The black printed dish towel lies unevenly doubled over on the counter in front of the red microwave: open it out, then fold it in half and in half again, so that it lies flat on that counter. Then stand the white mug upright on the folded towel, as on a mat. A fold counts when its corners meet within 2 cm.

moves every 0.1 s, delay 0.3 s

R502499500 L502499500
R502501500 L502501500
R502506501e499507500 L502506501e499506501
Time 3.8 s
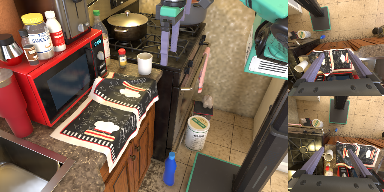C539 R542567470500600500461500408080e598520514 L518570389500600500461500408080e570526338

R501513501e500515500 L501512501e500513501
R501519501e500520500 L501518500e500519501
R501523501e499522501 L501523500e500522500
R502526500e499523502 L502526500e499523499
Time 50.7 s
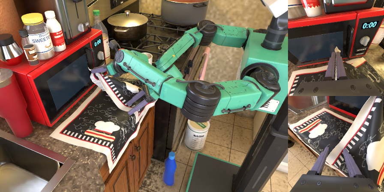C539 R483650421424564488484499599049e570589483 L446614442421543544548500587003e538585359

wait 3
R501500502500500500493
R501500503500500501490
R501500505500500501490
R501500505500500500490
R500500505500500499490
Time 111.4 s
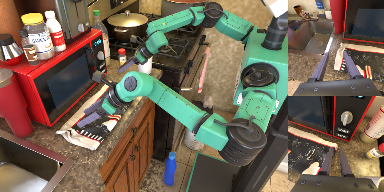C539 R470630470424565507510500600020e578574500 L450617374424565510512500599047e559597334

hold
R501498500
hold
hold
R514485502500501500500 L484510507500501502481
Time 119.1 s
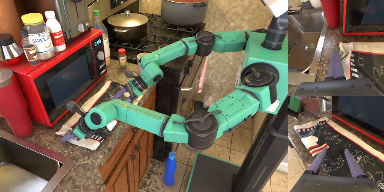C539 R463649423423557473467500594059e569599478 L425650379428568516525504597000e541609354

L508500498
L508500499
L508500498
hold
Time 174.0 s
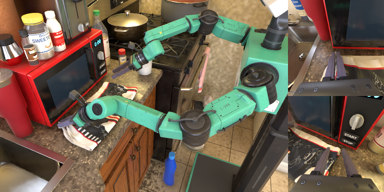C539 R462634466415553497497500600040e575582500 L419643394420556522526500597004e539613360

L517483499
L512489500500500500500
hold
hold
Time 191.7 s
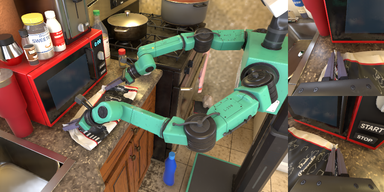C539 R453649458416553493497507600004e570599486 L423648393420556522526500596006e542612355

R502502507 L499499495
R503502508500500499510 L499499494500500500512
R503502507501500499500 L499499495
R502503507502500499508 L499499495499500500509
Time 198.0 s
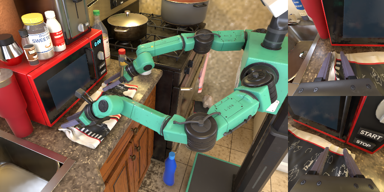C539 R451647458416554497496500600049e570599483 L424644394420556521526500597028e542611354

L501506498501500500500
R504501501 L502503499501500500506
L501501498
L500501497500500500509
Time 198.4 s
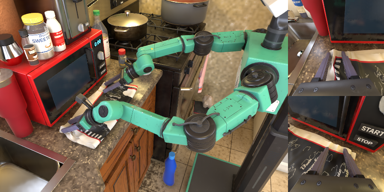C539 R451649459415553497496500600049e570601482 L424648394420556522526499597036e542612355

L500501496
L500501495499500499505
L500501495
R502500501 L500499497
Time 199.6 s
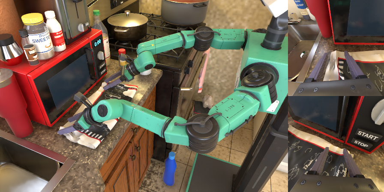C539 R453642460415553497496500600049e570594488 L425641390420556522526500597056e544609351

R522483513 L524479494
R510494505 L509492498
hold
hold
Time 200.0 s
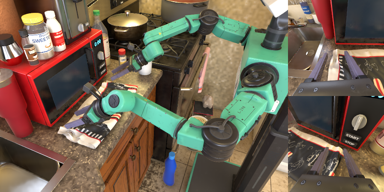C539 R463633466415552497496500600049e575580499 L437630386420556522526500597056e551604341

L501499501499500500500
hold
hold
R503498500
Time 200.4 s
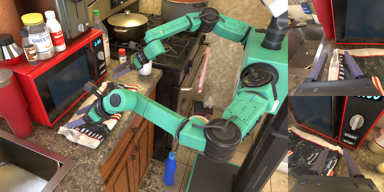C539 R463633466415553497496500600049e575580500 L436630386420556522526500597056e551604341

hold
hold
hold
hold
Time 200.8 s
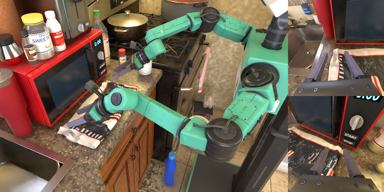C539 R464633466415553497496500600049e576579500 L436630386420556521526501597056e551604341

R510486502 L507494501501500500497
R519473504500501499500 L511489502501500500496
R527469507e517474514 L515486506500500499500
R531470510500500499500 L518486509
R534473514500500498500 L519487513499500498500
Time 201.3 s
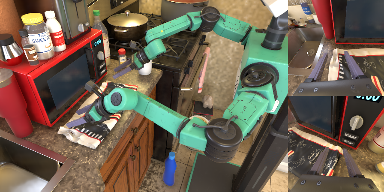C539 R464631466415553497496500600049e577578501 L437629386420556522526500597056e552603340

R537474517500500497500 L520487517499500498495
R543475521500500497500 L525485525499500497500
R549476525500500497500 L530484532499500497500
R555479530500500497500e549492533 L535484541499501497500
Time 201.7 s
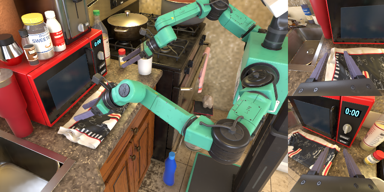C539 R477618470416554497497500600049e586566509 L444624389421558521526500597052e554601338

R557483535500500497500 L538485548499502496495
R556489537500500497500 L538488552499502496500e481502518
R554494538500499497500 L536491554499502496500e477503524
R551497539501499496500 L535494555499502496500e475504529
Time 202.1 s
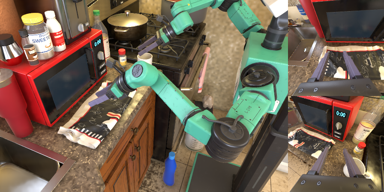C539 R497608480418557497497500600049e605561522 L456618403423561521526500596047e553601339

R550499539500499496500e552546521 L534496556499503496495e474503535
R550501540500499496500 L533496556499503497500
R550503541501500496500 L533498556499502497500
R546503538 L532499555500502498500
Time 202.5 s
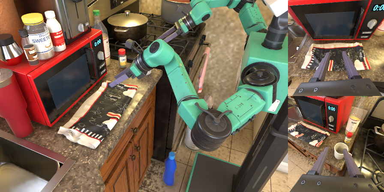C539 R520605496420560497496500600049e630570535 L472614425428565522529500596042e544602349

R541503534500500497500 L529499555500503498500
R535502529 L527500556500503498500
R529501524 L526501556500503499497
R522500517 L524502552500502499500
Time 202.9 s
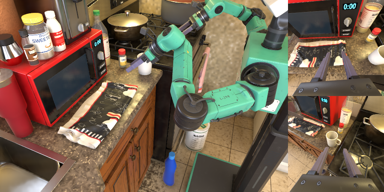C539 R541605513422562496495500600049e651593538 L486613450431569524532500595037e534602368

R515500512 L521503546500502499500
R508500506 L516504537500503500500
R503499500 L510506529
L505507522
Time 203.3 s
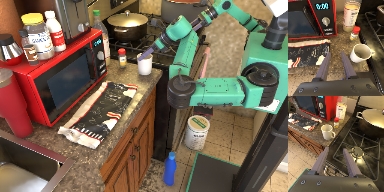C539 R553606524423564496495500600049e660607534 L497614474434571525536500593034e531601391

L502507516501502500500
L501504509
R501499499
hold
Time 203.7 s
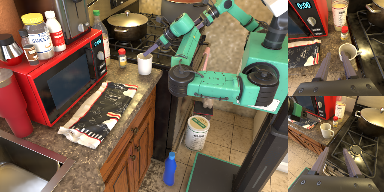C539 R555606525423564496495500600049e661608533 L502617489435571526538501593034e533600404

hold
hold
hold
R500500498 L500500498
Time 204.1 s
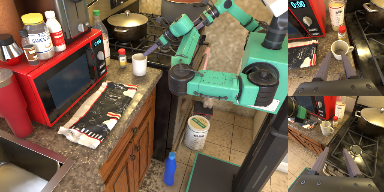C539 R555606525423564496495500600049e661608533 L502618491435571527539500592034e533600405

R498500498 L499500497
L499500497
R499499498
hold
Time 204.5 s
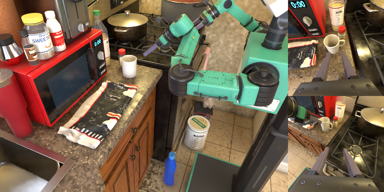C539 R555606525423564496495500600049e660608533 L502618491435571528539500592034e533600404

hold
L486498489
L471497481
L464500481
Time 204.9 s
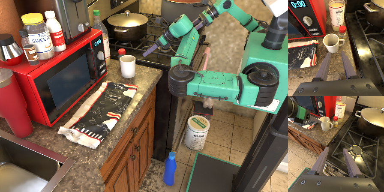C539 R554606525423564496495500600049e660607533 L502618491435571528539500592034e533600404

L464504487
L467511493
L471517497
L477518501
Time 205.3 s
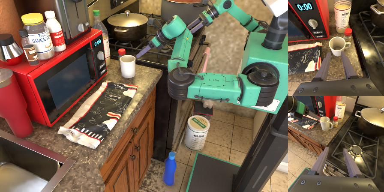C539 R554606525423564496495500600049e660607533 L491618485435571528539500592034e532600399

L483515503
R501499498 L488513504
L491512504
L493509503
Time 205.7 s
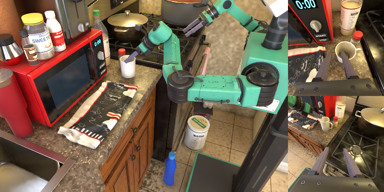C539 R554606525423564496495500600049e660607533 L478625484435571527539500592034e532602398

L495506501501500501466
L497504500
L498502499
L500500499500500500500
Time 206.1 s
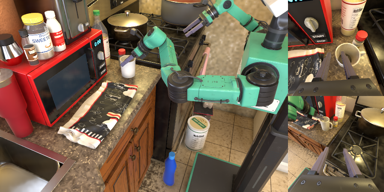C539 R555606525423564496495500600049e660608533 L474630486435571527539500592034e532604400

hold
hold
L500501498
hold
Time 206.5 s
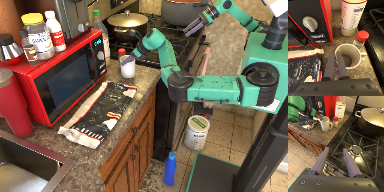C539 R555606525423564496495500600049e660607533 L473631487435570528539500592008e533605400

hold
L499497497
L500492496500500499500
L501488496
L502485496
L503485496
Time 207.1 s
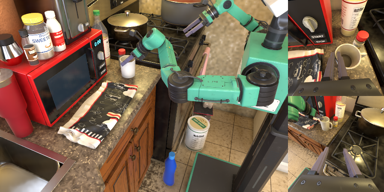C539 R555607525423564496495500600049e660607533 L472631486435571527539500592008e532604400

L503486496
L502491497
hold
hold
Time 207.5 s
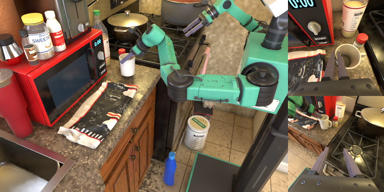C539 R554606525423564496495500600049e660608533 L473627485435571527539500592008e532603400

hold
L502490488501498501500
L502483477
L500484469501497500500
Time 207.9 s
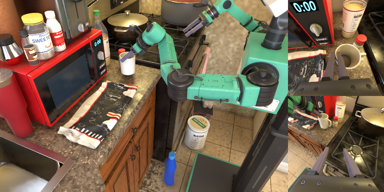C539 R554607525423564496495500600049e660608533 L473625485435571527539500592008e532602399

L496488464501496500500
L492493459500496500500
L489497454500496500500
L486498449500495500500e503500464
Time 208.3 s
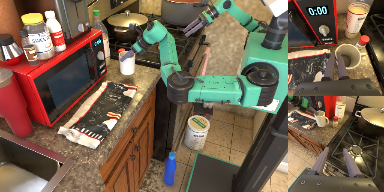C539 R555606525423564496495500600049e660608533 L473620477434570526536500593008e531601393

L484498445500494500500e505498464
L484498444501494500500
L484500445501494500500
L483502445500494500500
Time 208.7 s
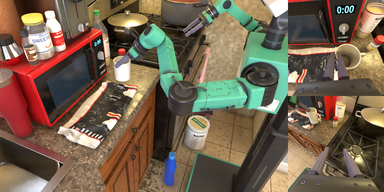C539 R554606525423564496495500600049e660607533 L468619458432570522531500595008e531602379

L483504446500494500500
L485507453500494500500
L488508463500495500500
L493509476
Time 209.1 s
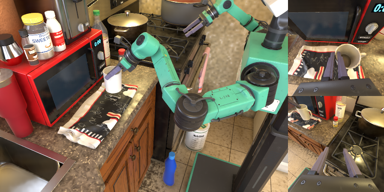C539 R554606525423564496495500600049e660607533 L460619435431570516522500597008e535602363

L497510487500499500500
L499511493
L500511496
L500508497
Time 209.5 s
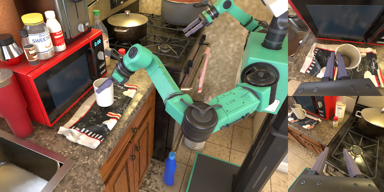C539 R554606525423564496495500600049e660607533 L454623418430570512516500599008e540603355

L501505499
L502504499
L502503500
hold
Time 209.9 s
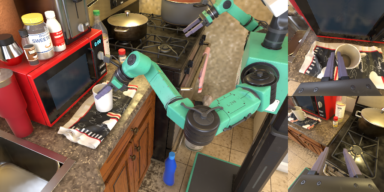C539 R554606525423564496495500600049e660607533 L453628416430571511516500599008e541604354

hold
hold
L501502500500500500522
L501503500500500499523
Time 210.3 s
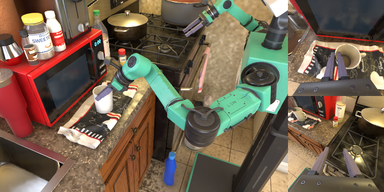C539 R555606525423564496495500600049e660607533 L453630416430570511516500599008e541605353

hold
L500500499
hold
L501499499
hold
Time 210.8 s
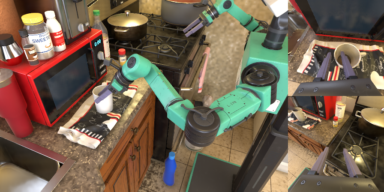C539 R555606525423564496495500600049e660607533 L453631417431571511516499599031e541605354

L502499499
L505494499
L510488498
L517481497
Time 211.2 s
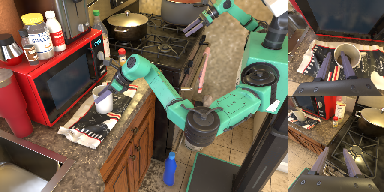C539 R555606525423564496495500600049e660607533 L453631416430571511515500599031e541605354

L522477497
L524476495
L524476494
L526477494
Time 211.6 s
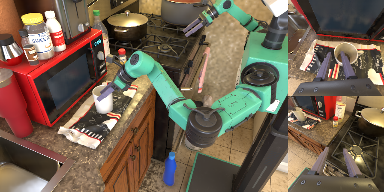C539 R554606525423564496495500600049e660607533 L457626416430571511516500599031e542603352

L527477493
L529477491500501500500
L532476490500502500500
L535475488
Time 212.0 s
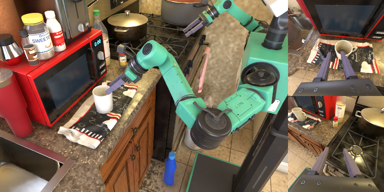C539 R555606525423564496495500600049e660607533 L467616414430571511516500599031e545600347

L533477488499502499500
L521486493
L508494498
L501499499
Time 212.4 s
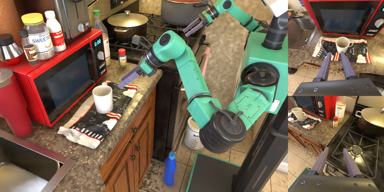C539 R555606525423564496495500600049e660607533 L481606410430570513517499598031e551597341

hold
hold
hold
hold
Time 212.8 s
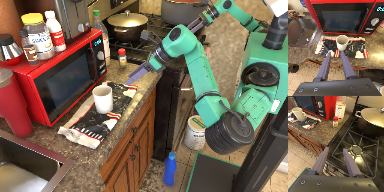C539 R554606525423564496495500600049e660607533 L486603408431571513519500598031e553595339

hold
hold
hold
hold
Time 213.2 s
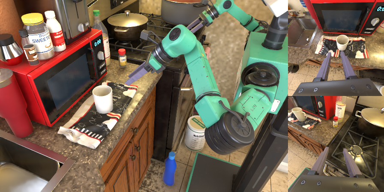C539 R555606525423564496495500600049e660607533 L486603408431571513519500598031e553595339

hold
hold
hold
hold
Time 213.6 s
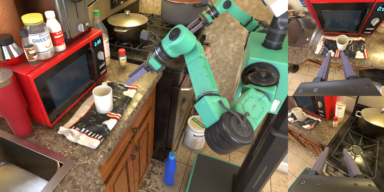C539 R554606525423564496495500600049e660607533 L486603408431571513519500598031e553595339

hold
hold
hold
hold
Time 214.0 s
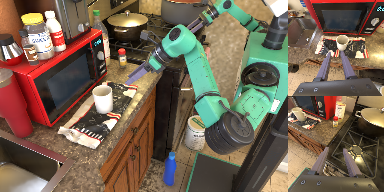C539 R554606525423564496495500600049e660607533 L486603408431571513519500598031e553595339

done
